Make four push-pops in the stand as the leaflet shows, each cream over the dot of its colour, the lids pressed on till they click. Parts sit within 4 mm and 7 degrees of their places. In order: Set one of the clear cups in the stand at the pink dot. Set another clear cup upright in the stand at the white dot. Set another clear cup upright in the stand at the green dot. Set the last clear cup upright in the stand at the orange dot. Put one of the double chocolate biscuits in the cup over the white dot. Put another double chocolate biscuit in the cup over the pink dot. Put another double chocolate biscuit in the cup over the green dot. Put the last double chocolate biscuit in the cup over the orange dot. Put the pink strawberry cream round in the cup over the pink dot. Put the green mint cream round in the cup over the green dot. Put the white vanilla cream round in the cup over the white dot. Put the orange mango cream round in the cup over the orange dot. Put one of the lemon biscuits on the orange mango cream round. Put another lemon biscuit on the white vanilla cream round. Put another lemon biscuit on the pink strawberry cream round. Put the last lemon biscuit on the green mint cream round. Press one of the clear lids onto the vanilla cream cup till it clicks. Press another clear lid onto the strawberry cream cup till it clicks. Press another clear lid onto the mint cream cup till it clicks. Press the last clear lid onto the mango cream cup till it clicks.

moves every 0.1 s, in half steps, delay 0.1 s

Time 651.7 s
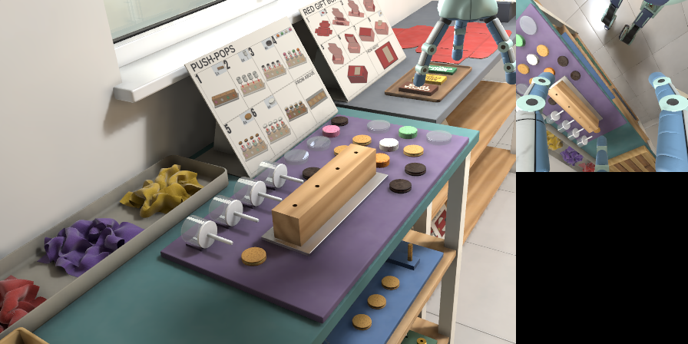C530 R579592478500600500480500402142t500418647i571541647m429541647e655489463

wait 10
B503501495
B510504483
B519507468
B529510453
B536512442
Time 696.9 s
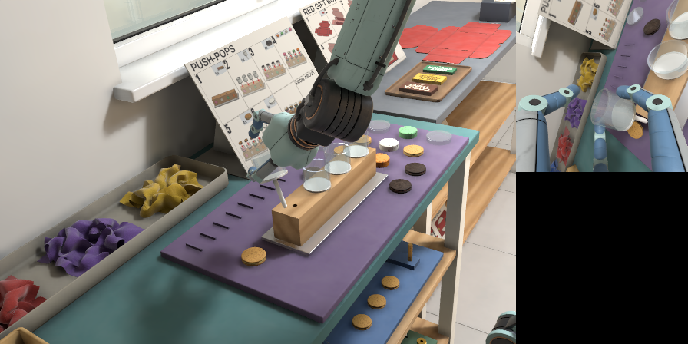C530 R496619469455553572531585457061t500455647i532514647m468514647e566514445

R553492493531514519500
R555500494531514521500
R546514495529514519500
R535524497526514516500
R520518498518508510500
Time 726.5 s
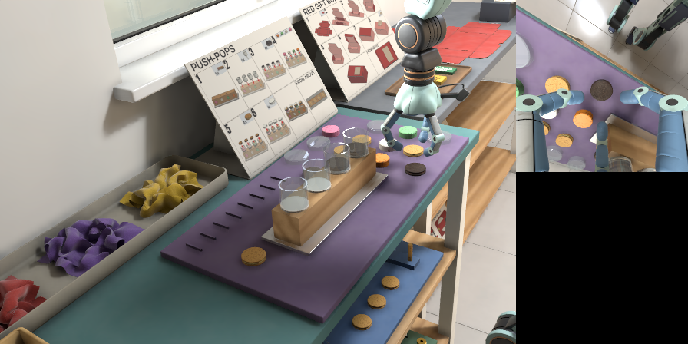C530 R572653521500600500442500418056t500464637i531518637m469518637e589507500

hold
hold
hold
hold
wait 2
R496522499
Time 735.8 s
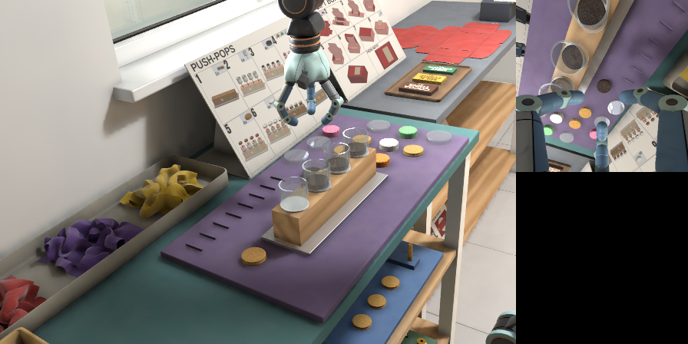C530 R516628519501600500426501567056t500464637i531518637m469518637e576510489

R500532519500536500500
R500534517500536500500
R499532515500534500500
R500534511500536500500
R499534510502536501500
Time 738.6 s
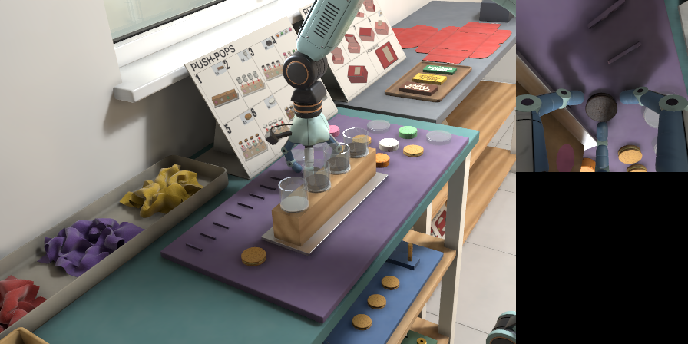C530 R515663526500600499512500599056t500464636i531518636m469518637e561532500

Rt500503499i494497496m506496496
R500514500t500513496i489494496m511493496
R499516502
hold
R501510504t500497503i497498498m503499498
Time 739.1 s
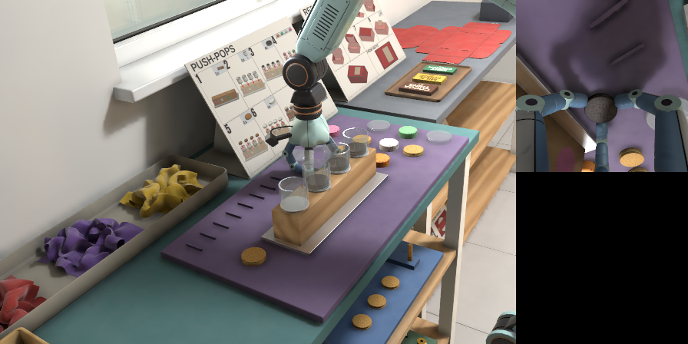C530 R515664525500600499512501599041t500469634i524514633m476513633e561533500

Rt500501501i493496496m507496496
Rt500505500i489494494m511494494
Rt500507500i489494494m512494494
R499504502
R499482502
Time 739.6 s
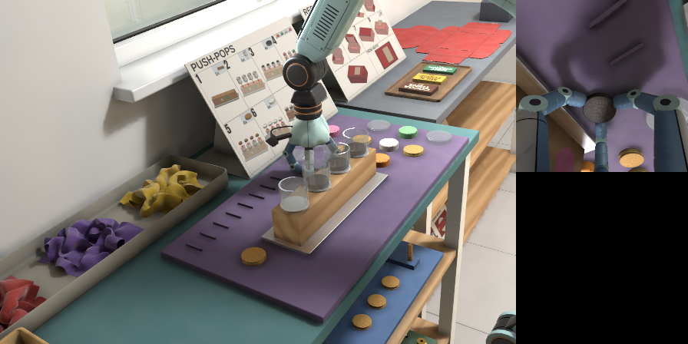C530 R515664526500600499512501599039t500468634i523512632m478511632e561533501

R499452497t500507499m510496495
R496426486t500508497
R497414473
R495414458
R492420442
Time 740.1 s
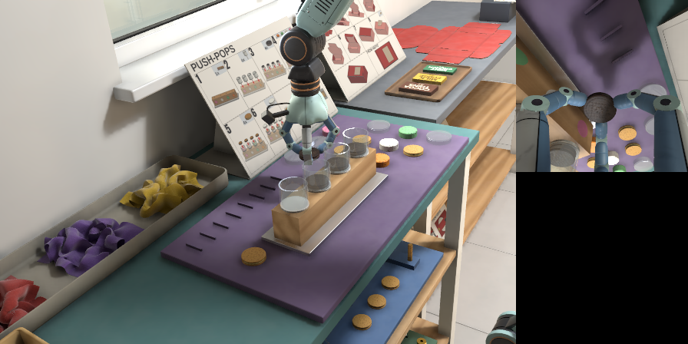C530 R514648522500600500512500599039t500468635i523512632m478512632e566523496

R489432428
R486442419
R482454411
R480464406
R481476402
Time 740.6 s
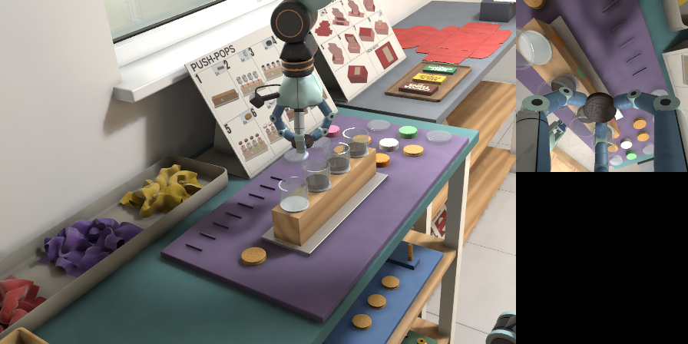C530 R510630497500600500512500599039t500468635i523512632m478512632e573510480

R481484402
R480488404
R481496413t500509496i491494495m509495496
R485506427
R490514444
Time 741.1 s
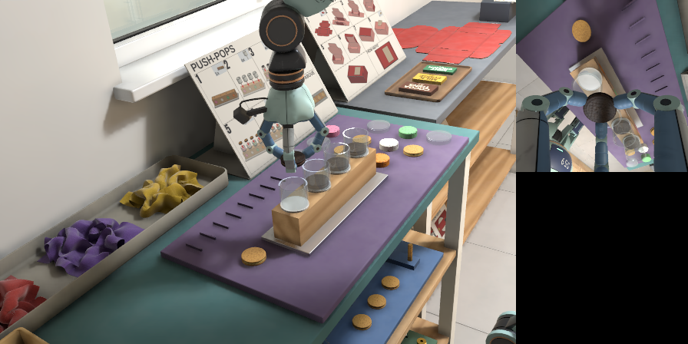C530 R504628473501600500512500599039t500469635i523512632m478512632e571510470

R496510469
R499504491
hold
hold
hold
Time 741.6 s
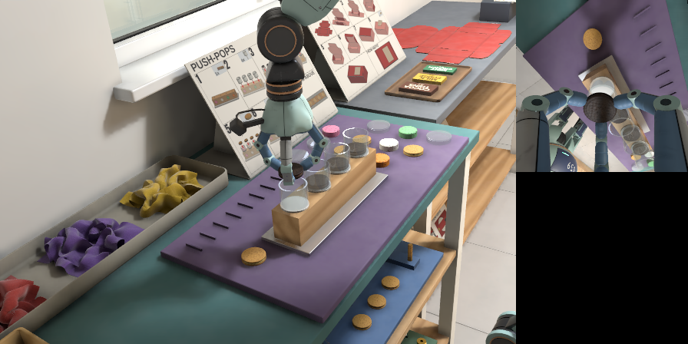C530 R504630469500600499512500599039t500469635i523513632m478512632e569510469

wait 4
R501510503
R502518507
R500524506t500509495i491494496
R499524502
hold
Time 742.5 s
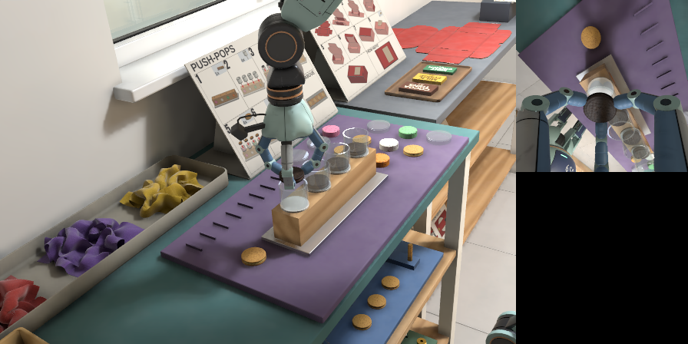C530 R504634470500600499512501599039t500469634i523513632m478512632e567513469

hold
R500500500
hold
Rt500507496i493495496m507496497
Rt500502499i497498499m502499499
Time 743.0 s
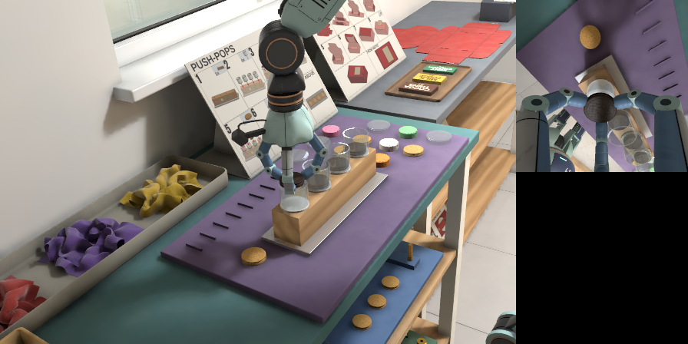C530 R504635470500600499512501599039t500469634i523513633m478512633e567513469

Rt500499501i501500500m499500500
Rt500497504i503501500m497501500
Rt500495507i504502500m496502500
Rt500491508i508505505m491506505
R502502501503502499500t500492505m493505505
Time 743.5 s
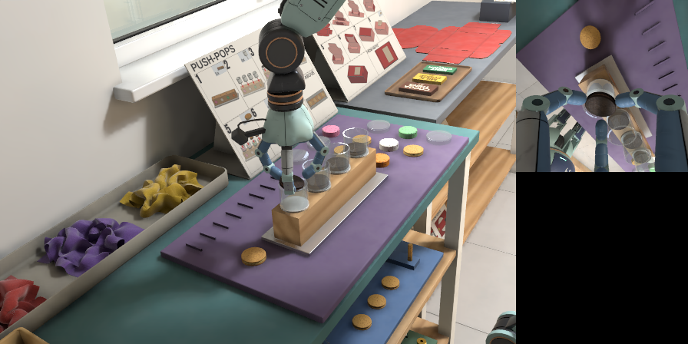C530 R504634470500600499512501599048t500467638i528515634m473515634e567512469

Rt500493501i503503503m496503503
R501510498501500498500t500496498
Rt500498499
R501494503t500504497
R505468517502496501500t500504498
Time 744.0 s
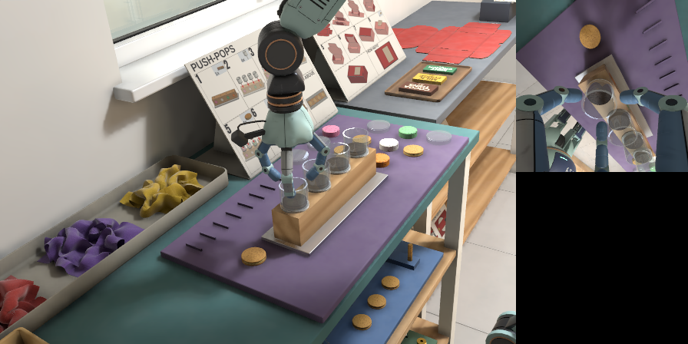C530 R504634470501600500513500599058t500461639i531518637m469518637e567513469

R509446535500494500500
R516452565500492500500
R520472589500492500500
R524490601500492500500
R527500607500492500500
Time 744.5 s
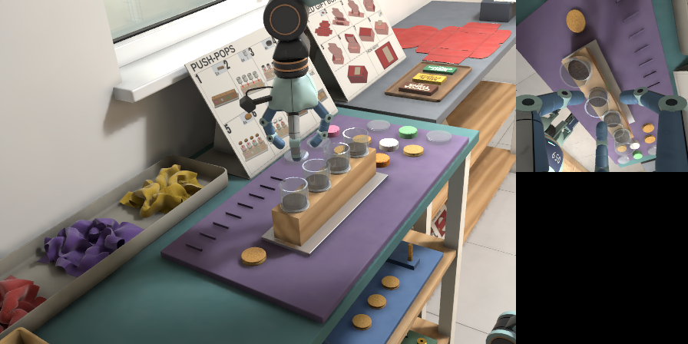C530 R509625489500600500506500600056t500464637i531518637m469518637e575507476

R525508606501492498500
R522514601503492499500
R524520601502490501500
R525524600500490500500
R523526597500492500500
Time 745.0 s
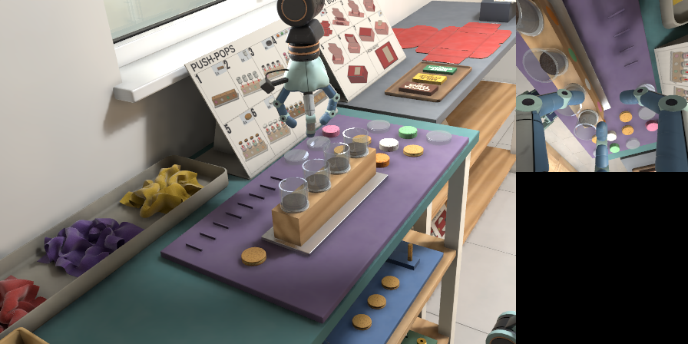C530 R516629517501600499497501600056t500464637i531518637m469518637e576511489

R522528596502492501500
R524532595503492499500
R526534596503492499500
R523534597502492501500
R521534598502492501500
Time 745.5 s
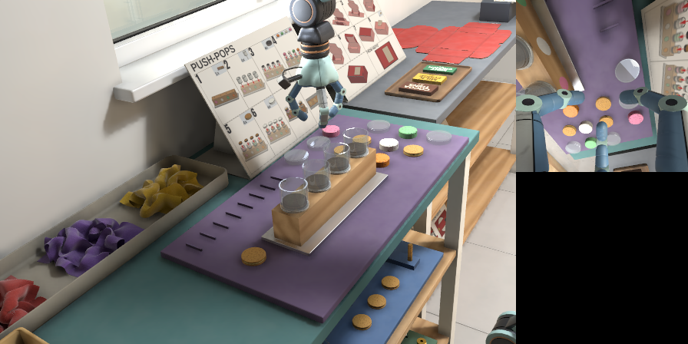C530 R524638544501600499489501599056t500464637i531518637m469518637e575519503

R521536598502490501500
R522536595502490501500
R521538592502492501500
R517540584502494501500
R516540571502494501500
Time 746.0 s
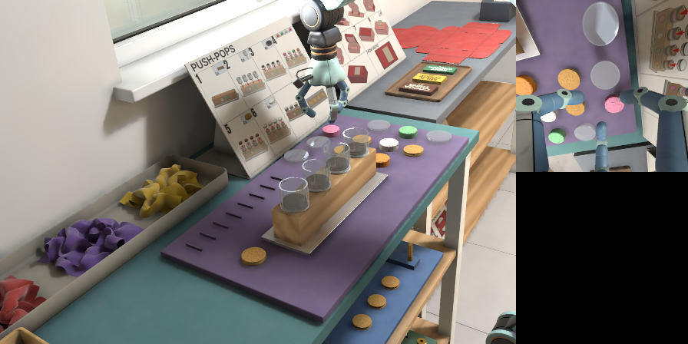C530 R530648570501600500481500598056t500464637i531518637m469518637e575533518

R513536553500494500500
R507522530
hold
hold
hold
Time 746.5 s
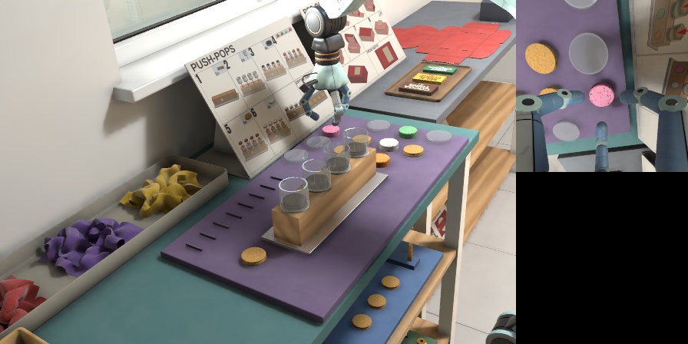C530 R532653577501600499479501598056t500464637i531518637m469518637e575539523

hold
hold
hold
R500524500
R499546502
R499548502
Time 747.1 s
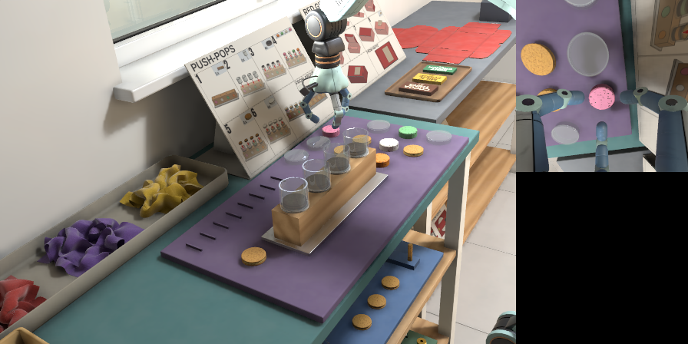C530 R532658577501600500479501598056t500464637i531518637m469518637e574542524

R500536500502498501500
R501520498
hold
hold
R502508501t500502499i495496496m505497496
R502510501t500511496i490493495m511494495
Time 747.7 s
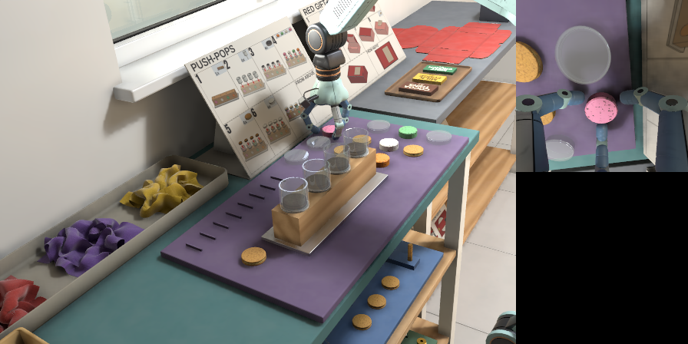C530 R532663577500600500478500597055t500465636i531519637m469518637e573545525

R502510501i490494496m510494496
Ri492495499m508495499
R499504502t500497502i497499498m503499498
Rt500498502i493497496m507497496
Rt500503500i489495493m511495493
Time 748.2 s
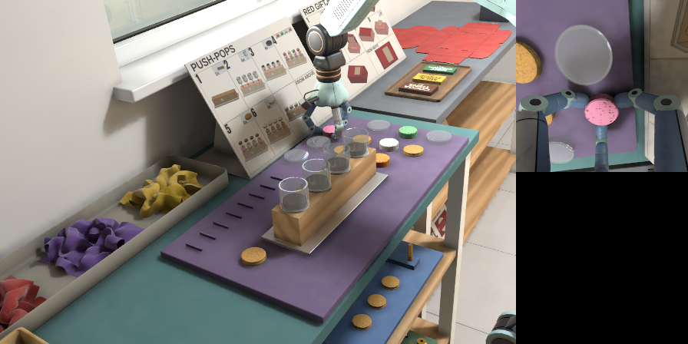C530 R532664577500600500478500597040t500471634i524513634m476513634e573546525

R501500498t500505499i488494493m512494493
R501482490i488495494m511495494
R504458476
R507442456i489496495m511496495
R506438439
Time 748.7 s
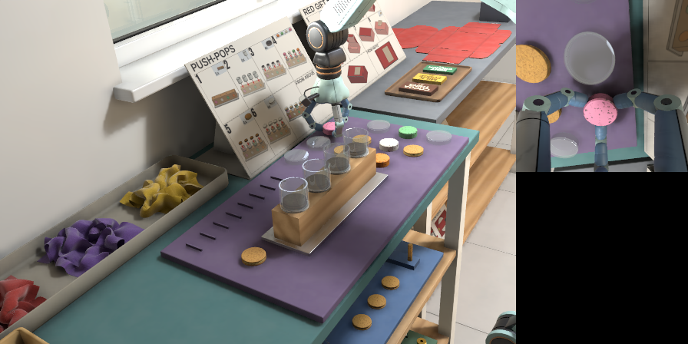C530 R532660575500600500478500597039t500470635i523512632m476512632e574541523

R506440428
R508442422
R513448420
R512450417
R511452419
